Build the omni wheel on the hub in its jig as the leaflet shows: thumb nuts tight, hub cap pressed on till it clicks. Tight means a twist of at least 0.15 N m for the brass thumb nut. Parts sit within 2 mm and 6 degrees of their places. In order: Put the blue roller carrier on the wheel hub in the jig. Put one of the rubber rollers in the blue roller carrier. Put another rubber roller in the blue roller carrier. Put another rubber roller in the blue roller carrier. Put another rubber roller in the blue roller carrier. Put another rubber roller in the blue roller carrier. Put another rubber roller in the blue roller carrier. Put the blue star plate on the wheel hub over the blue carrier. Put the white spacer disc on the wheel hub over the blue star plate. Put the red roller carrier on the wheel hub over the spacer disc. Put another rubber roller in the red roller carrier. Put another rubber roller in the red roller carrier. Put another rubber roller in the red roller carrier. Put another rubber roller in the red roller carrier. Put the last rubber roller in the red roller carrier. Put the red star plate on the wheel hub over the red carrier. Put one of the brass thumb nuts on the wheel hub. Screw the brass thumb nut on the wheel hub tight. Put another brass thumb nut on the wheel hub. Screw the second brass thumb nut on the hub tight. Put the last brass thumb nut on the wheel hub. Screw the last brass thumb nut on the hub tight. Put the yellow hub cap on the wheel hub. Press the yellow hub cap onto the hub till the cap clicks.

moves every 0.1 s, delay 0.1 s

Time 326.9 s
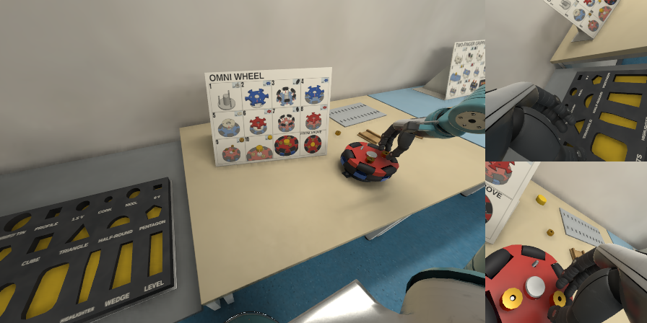C544 R608583346502600502525498597023t515527624i524566625m505565625e630530253 L391563254500600500479500402031t515476625i524430626m506430625e377556173 E477544

R502500500500459501500
R501500501500459501500m500501500e502520512
R500500501500455501500
R500500501500449500500
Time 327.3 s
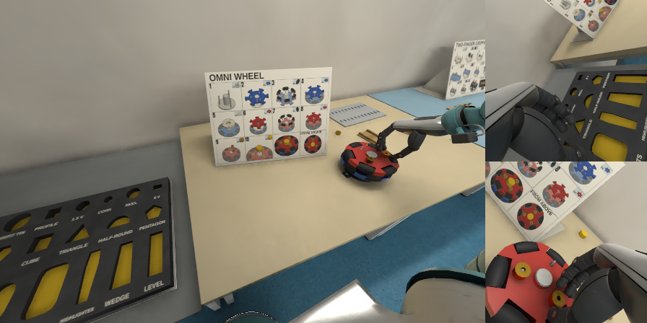C544 R609582345499600502460498591026t515526624i524567625m506567625e631534252 L391563254500600500479500402031t515476625i524430626m506430625e377556173 E477544

R500500501500444500500
R500501501499443500500
R500501501499443500500
R499500501499443500500
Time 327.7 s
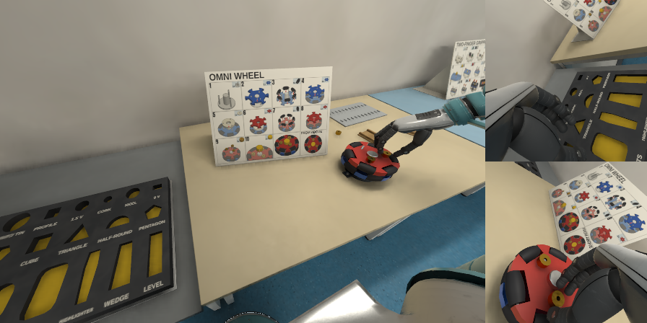C544 R609582346497600501408497538026t515526624i524567625m506568625e629539269 L391562254500600500479500402031t515476625i524430626m506430625e377556173 E477544

R499501500499453500500
R499501500499471499500
R501501499499485498500
R501500499500491499500
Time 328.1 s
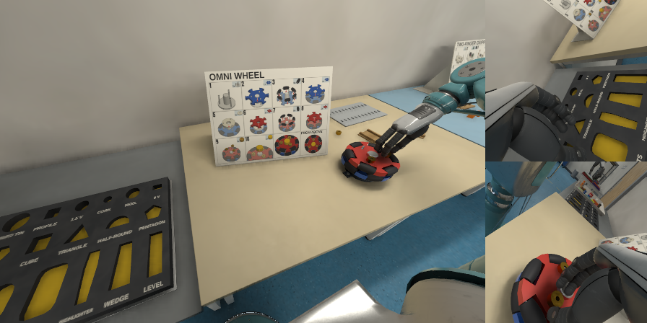C544 R608582346495600499402495479026t515526624i524567625m506568625e622541288 L391562254500600500479500402031t515476625i524430626m506430625e377556173 E477544

R500500500500492499500
R500501500499492499500
R500501500499491500500
R500500500500491500500
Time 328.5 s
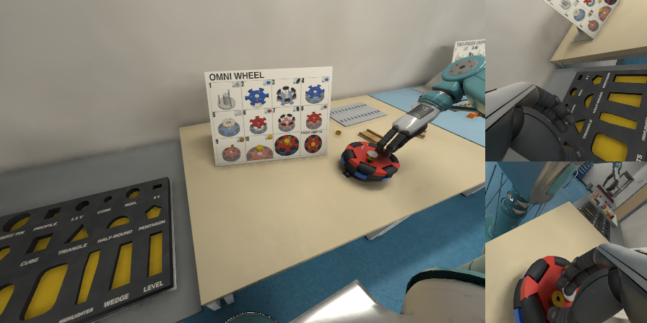C544 R609582346497600499407497463026t515526624i524567625m506568625e620542291 L391562254500600500479500402031t515476625i524430626m506430625e377556173 E477544

R499500500500491500500
R499501501500492500500
R499501501500492500500
R500500500500491500500
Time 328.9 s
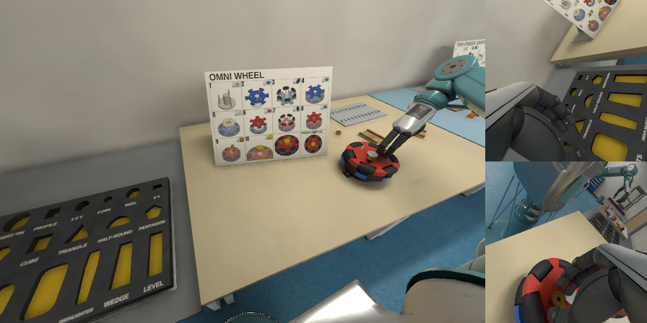C544 R608582346497600498412496452026t515526624i524567625m506568625e618542294 L391562254500600500479500402031t515476625i524430626m506430625e377556173 E477544

R501499500500491500500
R500501500500487499500
R500504500500480499500
R501504500500481500500
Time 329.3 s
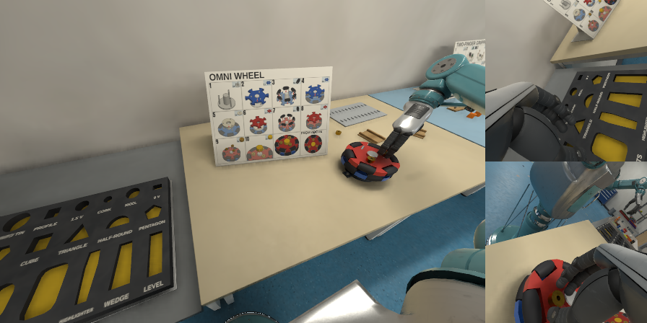C544 R608582346497600498420496439026t515526624i524567625m506568625e616537297 L391562254500600500479500402031t515476625i524430626m506430625e377556173 E477544

R502502499499490500500
R501501499499497499500
hold
hold
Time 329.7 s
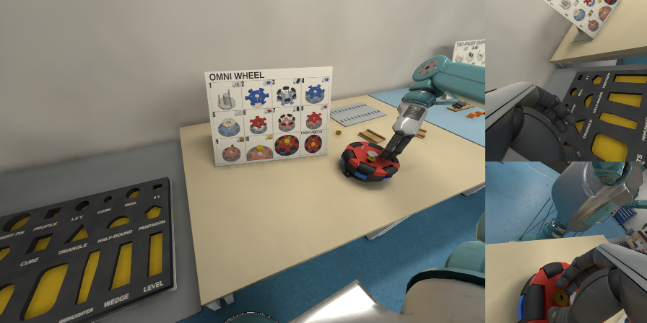C544 R609583346498600497432496427026t515526624i524567625m506568625e612532300 L391562254500600500479500402031t515476625i524430626m506430625e377556173 E477544

Rt500502500i500499500m500498500
Rt500504500i500496500m500496500
hold
Rt500504500i500496500m500496500
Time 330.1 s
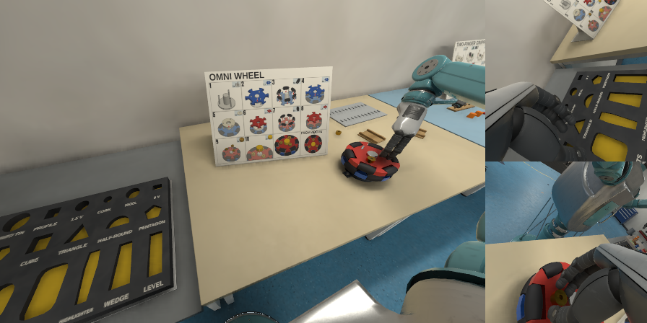C544 R609583346498600497432497426023t515528624i524566625m506566625e612532300 L391562254500600500479500402031t515476625i524430626m506430625e377556173 E477544

Rt500503500i500496500m500496500
Rt500503500
Rt500501500i499500500m501500500
Rt501506498i499498499m500498499
Rt501510497i499496498m500496498
Rt501511497i500495499m499495498
R500500500500503500500t501511497i500494499m500494498
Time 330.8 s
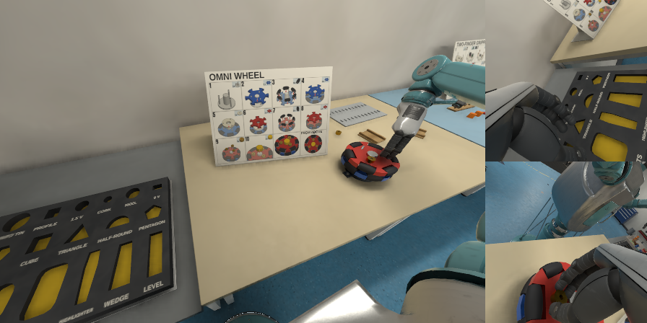C544 R609583346498600497432497427015t515532624i523562625m506562625e612532300 L391562254500600500479500402031t515476625i524430626m506430625e377556173 E477544

R499501499500521501500
R499501499501541501500t501511497i499494498m500494498
R500501499501552501500
R500501499500554500500
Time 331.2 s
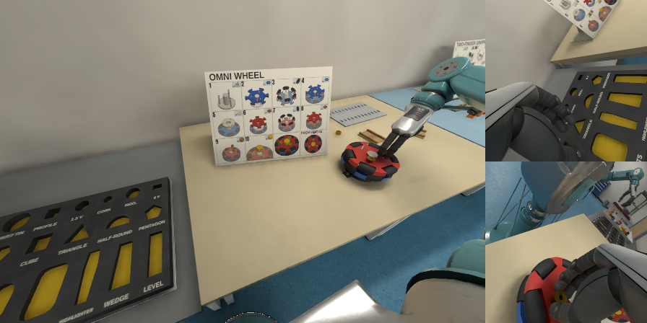C544 R608583346497600499410497457014t515532624i524561625m507561625e617536295 L391562254500600500479500402031t515476625i524430626m506430625e377556173 E477544

R500501499500554500500
R500500500500554501500e516534451
R499500500500554501500
R499500499500554500500
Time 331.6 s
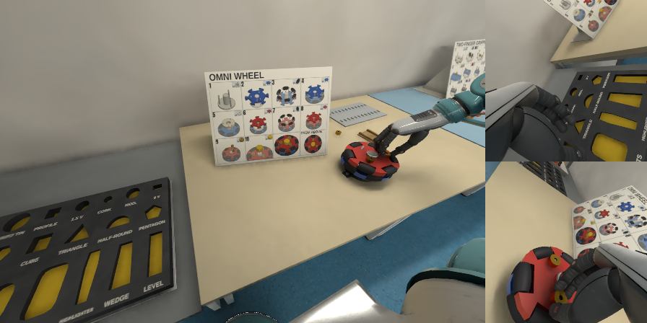C544 R608583346497600501403497523014t515532624i524560625m507561625e626552276 L391562254500600500479500402031t515476625i524430626m506430625e377556173 E477544

R499501500500554500500e503523459
R499501500500554501500
R499500500501554501500e500509473
R499500500501553501500
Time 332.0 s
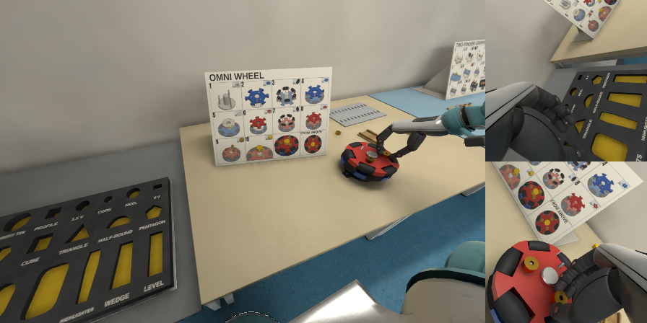C544 R608584346499600502455497589014t514532624i524560625m507561625e629560259 L391563254500600500479500402031t515476625i524430626m506430625e377556173 E477544

R499500500500553501500t503513496i499496499e501498495
R499501500500554500500
R499500501500554500500e501489522
R499500501500554500500
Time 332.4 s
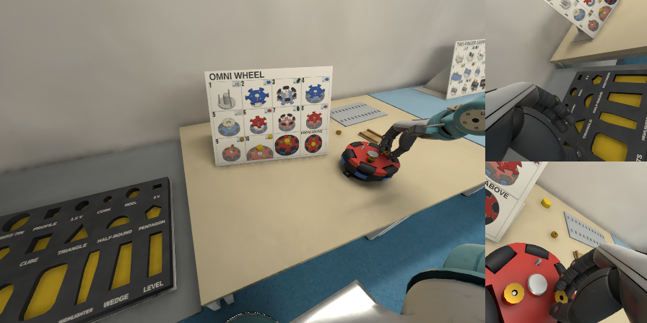C544 R608583345501600503529497596014t515532624i524561625m507562625e629558255 L391562253500600500479500402031t515476625i524430626m506430625e377556173 E477544

R499500501500555500500
R499500501500552500500
R500500501499535500500
R500500501499517499500
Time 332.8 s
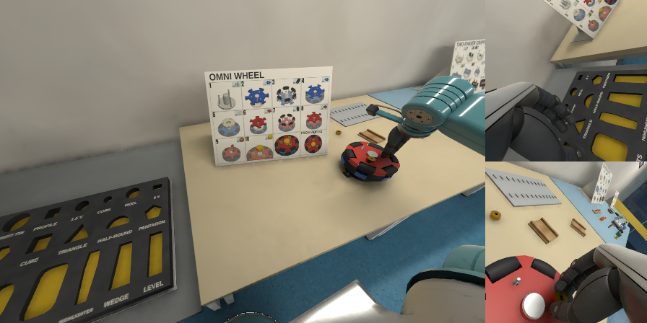C544 R608583345502600503585497552014t515533624i524561625m507562625e628550271 L391562254500600500479500402031t515476625i524430626m506430625e377556173 E477544

R500500500499508499500
R500500500499506500500
R500500500499505500500t502509498i500497499
R500500500499505500500t502507498i500498499m499495498
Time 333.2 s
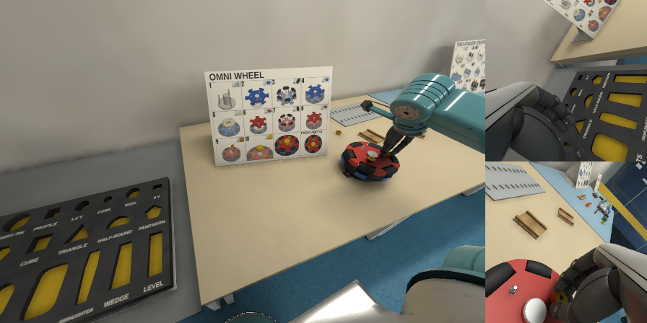C544 R608583345503600502591496542014t515533624i524561625m507562625e627547276 L391562254500600500479500402031t515476625i524430626m506430625e377556173 E477544

R500500500500506500500
R500500500500506500500
R500500500500505500500m500495498
R500500501500505500500
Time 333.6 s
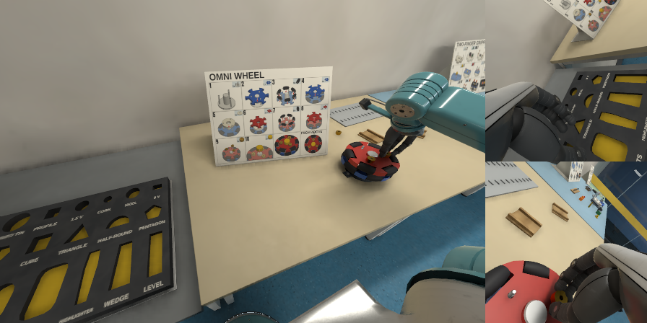C544 R608583345503600501594496534014t516532624i524561625m506562625e626546278 L391562254500600500479500402031t515476625i524430626m506430625e377556173 E477544

R500500500500505500500
R500500500500506500500
R500500500499506500500
R500500500500505500500
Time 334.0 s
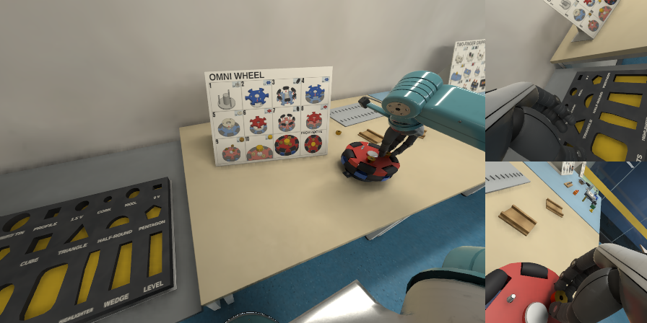C544 R608583345503600501596496526014t516532624i524561625m506562625e625545280 L391562254500600500479500402031t515476625i524430626m506430625e377556173 E477544

R501499500500505500500
R500500500500505500500
R500500501500506500500
R501499500500506500500
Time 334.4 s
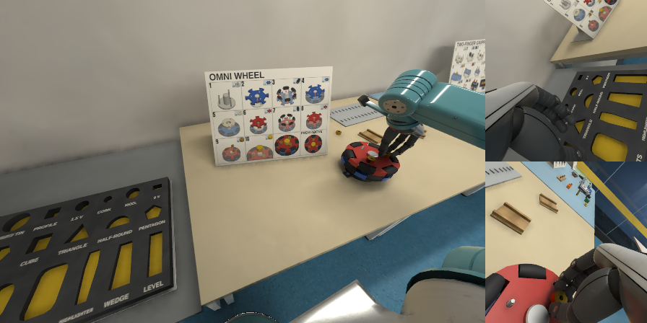C544 R608583345503600501598497520014t516532624i524561625m506562625e625544282 L391562254500600500479500402031t515476625i524430626m506430625e377556173 E477544

R501499500500505500500
R499500500500505500500t500509498
R499500501500505500500
R499500500499504500500
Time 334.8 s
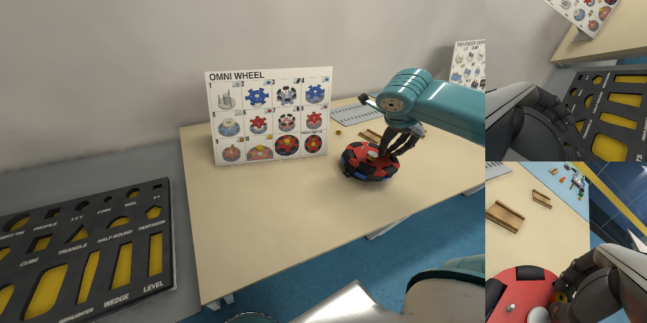C544 R608583346503600501599497511014t515532624i524561625m506562625e624542283 L391562254500600500479500402031t515476625i524430626m506430625e377556173 E477544

R500500500e499496503
Re500499501
Re501501500
Rm500494498e501500500
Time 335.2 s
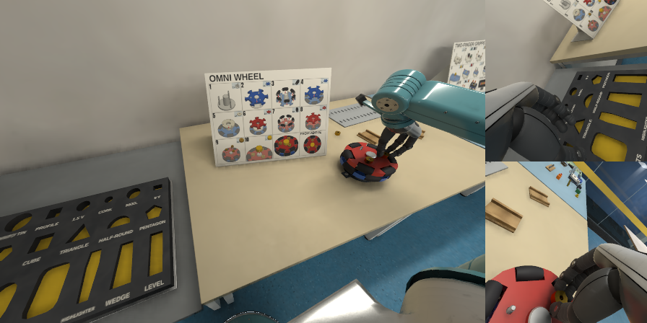C544 R608584346503600500600497509014t515533624i524561625m506562625e623541285 L391563254500600500479500402031t515476625i524430626m506430625e377556173 E477544

Re501500500
Re501500500
Rt501509497i499497499m500493497e501500500
Re501500500
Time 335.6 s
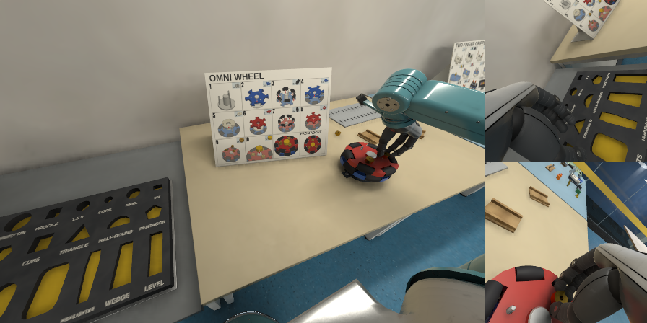C544 R608584346503600500600497509014t515532624i524561625m506562625e623541285 L391563254500600500479500402031t515476625i524430626m506430625e377556173 E477544

Rt502510497e501500500
Re501500500
Re501500500
Re501500500
Re501500500
hold
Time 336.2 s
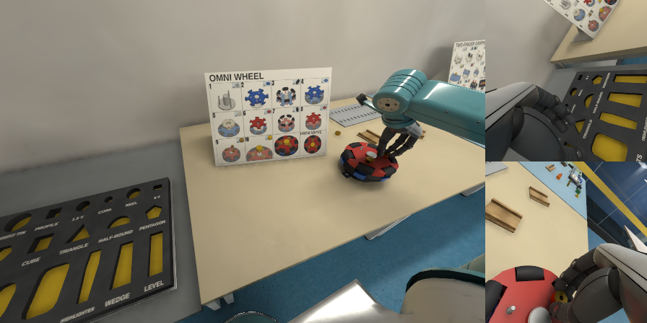C544 R608584346503600500600497509014t515532624i524561624m507562625e623541285 L391563254500600500479500402031t515476625i524430626m506430625e377556173 E477544

Rt501506499i500498500m499496499
R500499500501500500500t500501500i500499500m500499500
R500498499501492499500t500499500i500501500m500501500
R500497499500471500500t500498500i500502500m500502500
R500497499500452500500t500498500i500503500e514464452
R501497498500444500500t500498500i500503500m500503500
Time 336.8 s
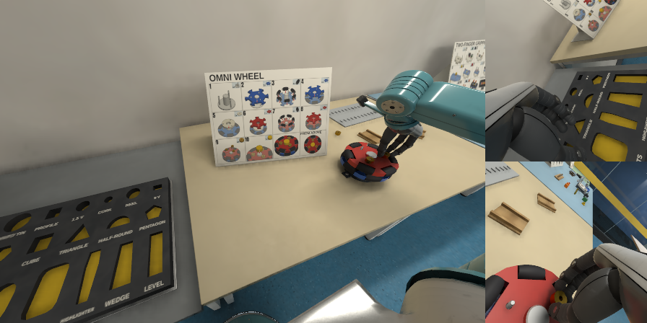C544 R608583346503600501597497526017t515530624i524562625m506563625e625540280 L391563254500600500479500402031t515476625i524430626m506430625e377556173 E477544

R499497500500436499500t500497500
R498495499501437499500t500498500
R500500499500445501500t500498500i500501500m500502500
R502500500501453502500i500502500
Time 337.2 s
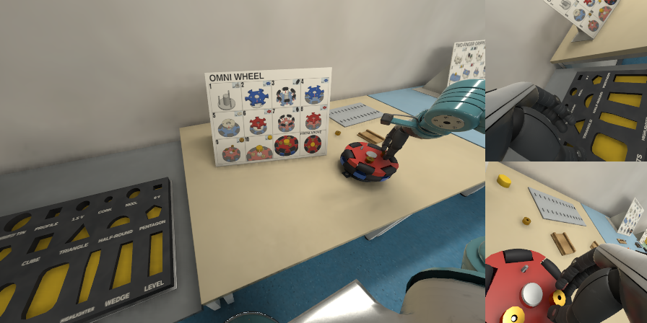C544 R608583345503600502548497588023t515528624i524565625m506566625e629525258 L391563254500600500479500402031t515476625i524430626m506430625e377556173 E477544

R502499501501459502500t500499500
R502499501501462501500t500499500
R502499501501462500500e506526500
R501500501501462500500e508541507
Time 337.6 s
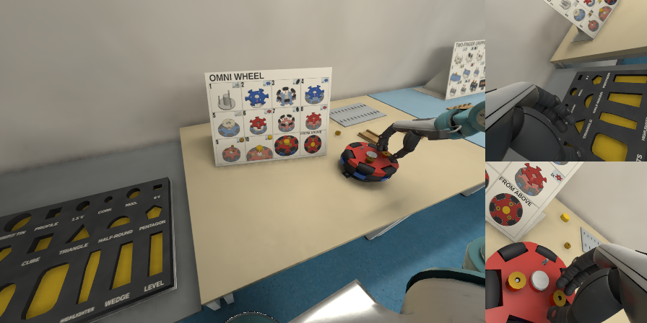C544 R608583345500600503488497599026t515527624i524567625m506568625e629523251 L391563254500600500479500402031t515476625i524430626m506430625e377556173 E477544

R500500501500459500500e506542517
R499500501500453500500
R500500501500447500500
R500501501500444499500i500501500
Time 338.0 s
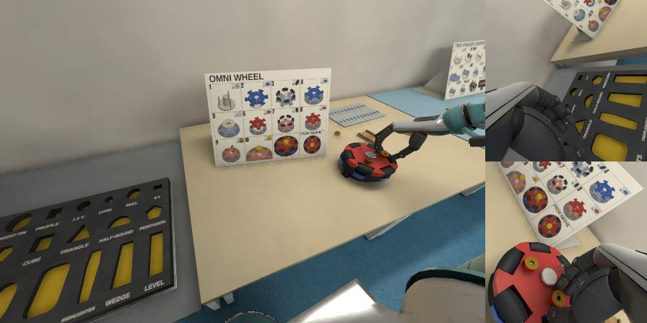C544 R608583346498600503442496581026t515526624i524567625m506568625e631539257 L391564254500600500479500402031t515476625i524430626m506430625e377556173 E477544

R500501501500443499500
R500500501499443499500
R500500500499449499500
R500501500499465499500
